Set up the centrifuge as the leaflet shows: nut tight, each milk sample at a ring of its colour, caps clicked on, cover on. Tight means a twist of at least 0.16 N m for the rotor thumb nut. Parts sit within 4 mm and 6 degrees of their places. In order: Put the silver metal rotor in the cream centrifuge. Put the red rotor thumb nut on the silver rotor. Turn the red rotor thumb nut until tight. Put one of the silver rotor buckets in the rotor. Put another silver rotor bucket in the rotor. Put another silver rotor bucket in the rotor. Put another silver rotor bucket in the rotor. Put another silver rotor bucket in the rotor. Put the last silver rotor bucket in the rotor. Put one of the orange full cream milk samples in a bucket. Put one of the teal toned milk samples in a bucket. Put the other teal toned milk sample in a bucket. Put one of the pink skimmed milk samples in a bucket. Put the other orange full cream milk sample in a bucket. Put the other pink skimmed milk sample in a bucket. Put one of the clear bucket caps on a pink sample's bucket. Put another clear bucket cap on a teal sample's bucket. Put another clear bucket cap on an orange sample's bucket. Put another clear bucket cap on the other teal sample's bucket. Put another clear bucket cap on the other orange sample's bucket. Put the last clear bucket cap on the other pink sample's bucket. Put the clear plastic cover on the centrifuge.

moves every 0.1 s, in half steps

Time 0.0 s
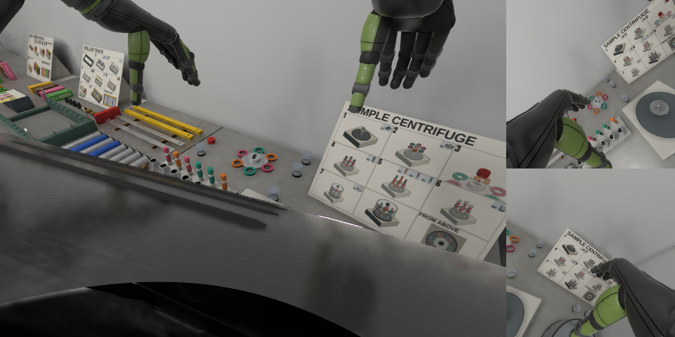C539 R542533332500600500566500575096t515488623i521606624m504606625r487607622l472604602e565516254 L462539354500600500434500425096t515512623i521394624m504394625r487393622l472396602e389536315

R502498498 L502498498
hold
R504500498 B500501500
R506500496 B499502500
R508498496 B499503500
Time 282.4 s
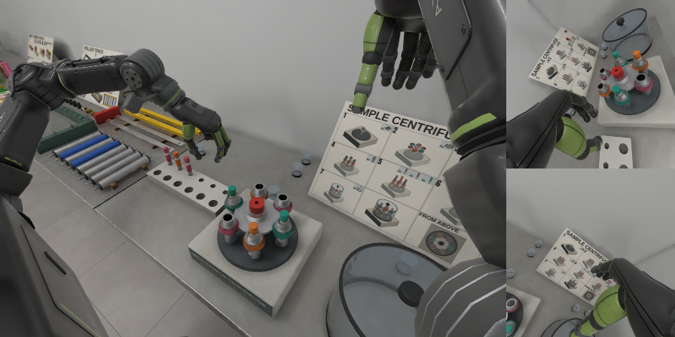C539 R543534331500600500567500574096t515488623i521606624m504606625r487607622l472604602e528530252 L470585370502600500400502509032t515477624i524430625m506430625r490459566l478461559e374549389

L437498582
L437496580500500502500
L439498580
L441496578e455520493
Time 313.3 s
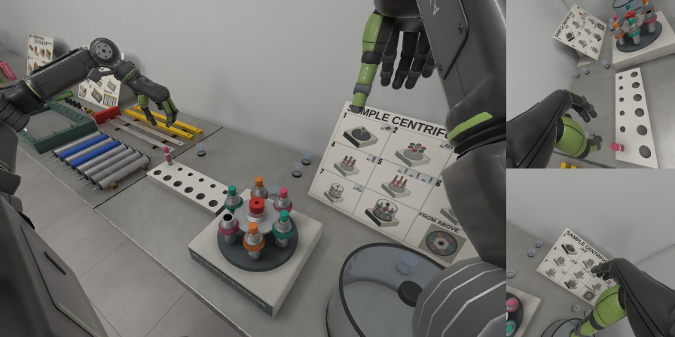C539 R543533331500600500567500574096t515488623i521606624m504606625r487607622l472604602e528530252 L426589418500600500400500509031t515476624i524430625m506430625r490460566l479461560e345563383

L466568526
L485572509
L496566498500500500500
L500556496
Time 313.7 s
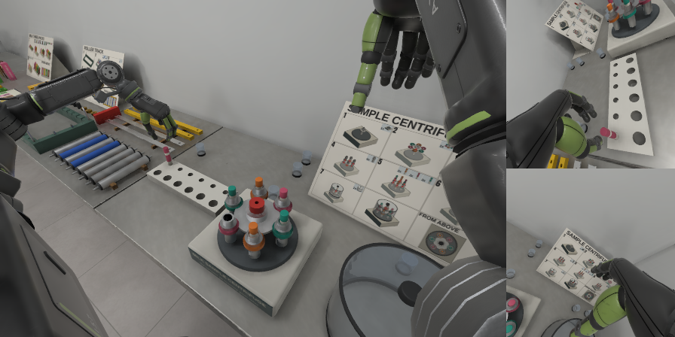C539 R543533331500600500567500574096t515488623i521606624m504606625r487607622l472604602e528530252 L423604421500600500400500509031t515476624i524430625m506430625r490460566l479461560e341568382

L500544498
L500532498
L502524498
L502522496
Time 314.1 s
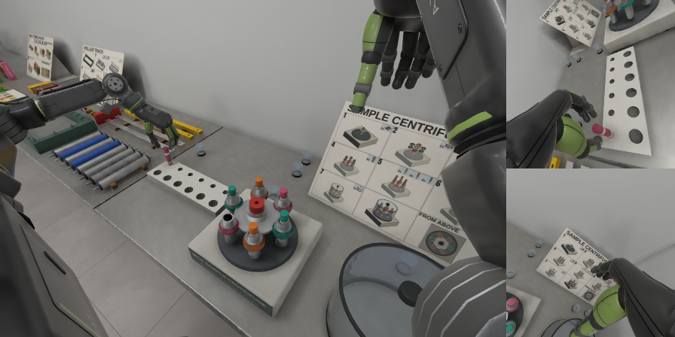C539 R543533331500600500567500574096t515488623i521606624m504606625r487607622l472604602e528530252 L423612421500600500400500509031t515476624i524430625m506430625r490460566l479461560e340570381

L500520496
L500518496
L500512498
hold
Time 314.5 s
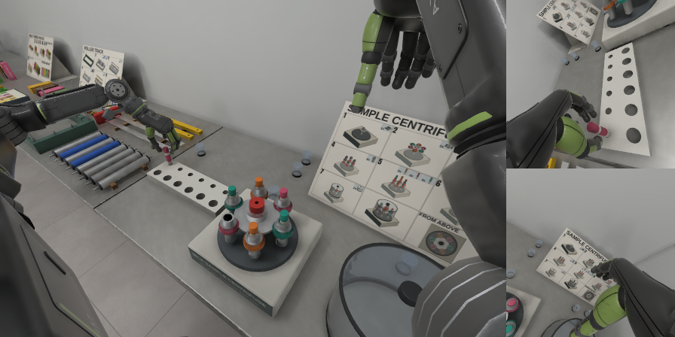C539 R543533331500600500567500574096t515488623i521606624m504606625r487607622l472604602e528530252 L423616421500600500400500509031t515476624i524430625m506430625r490460566l479461560e340571381

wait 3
L500496496
L502496494
hold
hold
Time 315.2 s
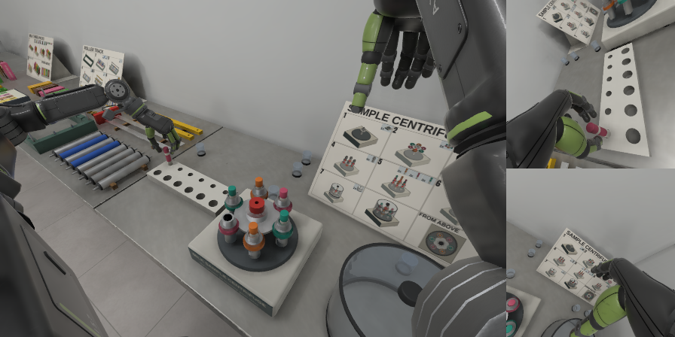C539 R543533331500600500567500574096t515488623i521606624m504606625r487607622l472604602e528530252 L423615421500600500400500509031t515476624i524430625m506430625r490460566l479461560e340571381

hold
Lt500495500i500504500m500505500
hold
Lt500495500i500504500m500505500
Lt500495500i500504500m500505500
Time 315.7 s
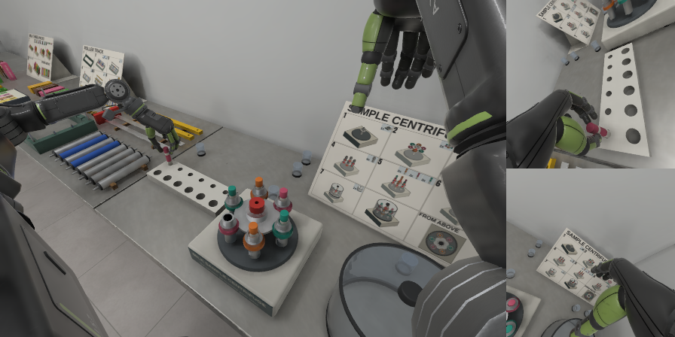C539 R543533331500600500567500574096t515488623i521606624m504606625r487607622l472604602e528530252 L423615421500600500400500509022t515471624i524434625m506435625r490460566l479461560e340571381

Lt500496500i500504500m500505500
Lt500496500i500504500m500505500
Lt500495500i500504500m500505500
Lt499500500i500504500m500503500
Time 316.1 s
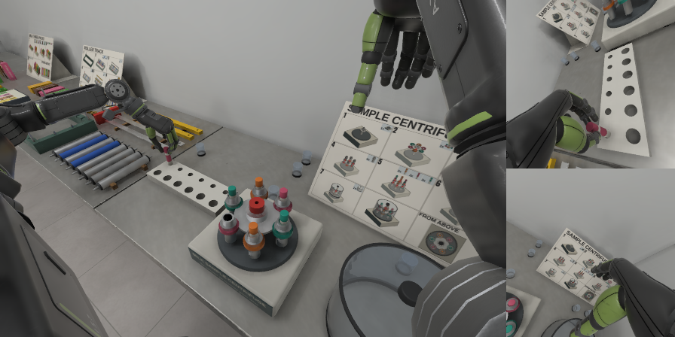C539 R543533331500600500567500574096t515488623i521606624m504606625r487607622l472604602e528530252 L423615421500600500400500509013t515468625i524439625m506440626r490460566l479461560e340571381

Li500505500m500500499
Lt500500499i500505500
Li500505500
Li499505500
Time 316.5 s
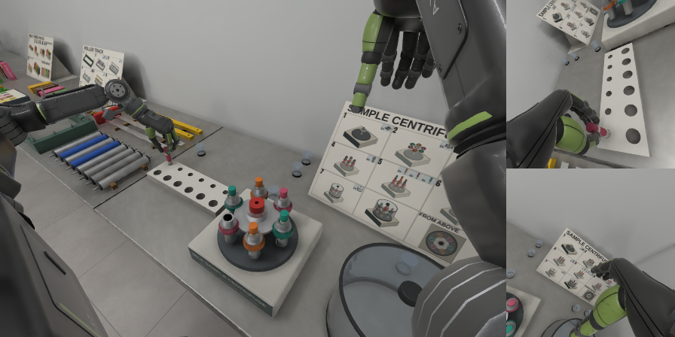C539 R543533331500600500567500574096t515488623i521606624m504606625r487607622l472604602e528530252 L423615421500600500400500509012t515469624i524444626m506439625r490460566l479461560e340571381

Lt500497500i499501500
L500490498t501492498i499502499m500503499r500500499l500500499
L500480498t501491498r500500497l500500497
L500472498t501491497i499503498m500504498l501500497e502488500
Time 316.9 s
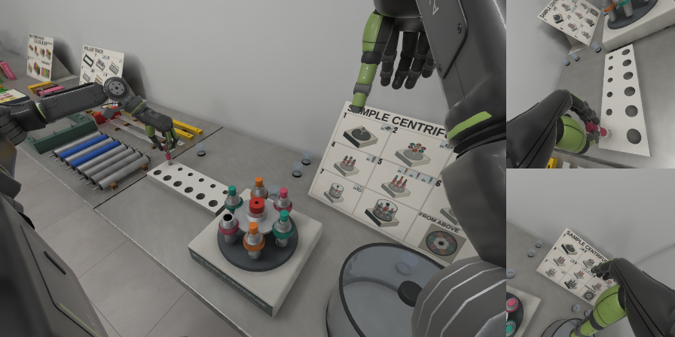C539 R543533331500600500567500574096t515488623i521606624m504606625r487607622l472604602e528530252 L423613421500600500400500509010t515467624i524444626m506439625r490460564l479461558e340571381

L502466496t501491497i499505498m500505498r500500497
L502464498t501490497r500500497l501499497
L500464498
L500456500r500500497
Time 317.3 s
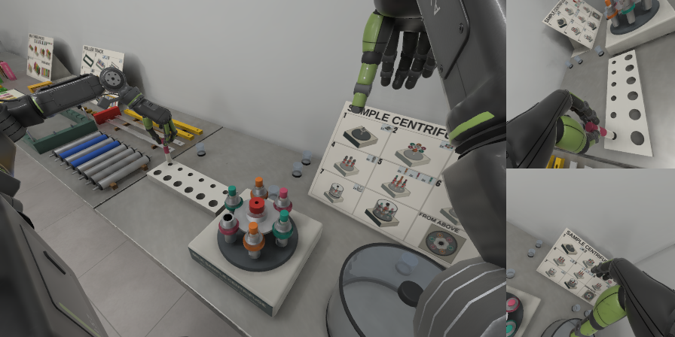C539 R543533331500600500567500574096t515488623i521606624m504606625r487607622l472604602e528530252 L423606421500600500400500509009t515466624i524445625m506440625r490460561l480460555e340569381

L500448498r500500497l500500498
L502438496
L502426496
L504416496t500491498r500499498l500499498
